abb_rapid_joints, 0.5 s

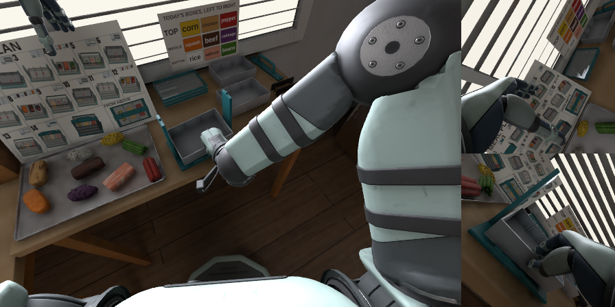R joints 138 -7 48 128 44 45 13, 466 37 47, 42 11 -90, 82 39 43, 0, tips 14 32 105, 20 43 106, 6 44 105, -8 36 47. L joints 157 29 43 70 71 -32 -50, 543 300 323, -1 0 -100, -100 -10 1, 81, tips 13 10 103, 18 -89 104, 3 -89 105, -11 -90 102. Torso joints 641. Base. Head -4 55. Camera 126 -3 502, 57 -4 -82, -7 -100 0
T_ROB_R: MoveAbsJ [137.6,-6.6,48.3,127.7,44.0,45.5,13.2], vmax, fine, tool0;
T_ROB_R: g_MoveTo 0.0;
T_ROB_R: Set_thumb [13.7,32.3,104.6];
T_ROB_R: Set_index [20.5,42.9,105.7];
T_ROB_R: Set_middle [5.6,44.2,104.8];
T_ROB_R: Set_ring [-8.4,36.0,47.2];
T_ROB_L: MoveAbsJ [157.0,28.8,42.9,70.5,71.5,-32.3,-49.6], vmax, fine, tool0;
T_ROB_L: g_MoveTo 80.6;
T_ROB_L: Set_thumb [12.6,10.3,103.3];
T_ROB_L: Set_index [17.8,-89.0,104.3];
T_ROB_L: Set_middle [3.4,-89.5,105.3];
T_ROB_L: Set_ring [-10.6,-90.1,102.1];
Set_torso [640.6];
Set_base [0.0,0.0,0.0];
Set_head [-3.7,55.3];

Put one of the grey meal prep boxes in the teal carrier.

T_ROB_R: MoveAbsJ [136.5,-3.8,47.1,129.0,40.0,47.4,10.6], vmax, fine, tool0;
T_ROB_R: Set_thumb [16.8,48.3,98.5];
T_ROB_R: Set_index [18.3,35.3,102.8];
T_ROB_R: Set_middle [4.8,37.7,101.0];
T_ROB_R: Set_ring [-8.4,36.0,47.1];
T_ROB_L: MoveAbsJ [157.1,28.8,42.9,70.6,71.5,-32.3,-49.6], vmax, fine, tool0;
Set_base [0.2,-0.2,0.0];
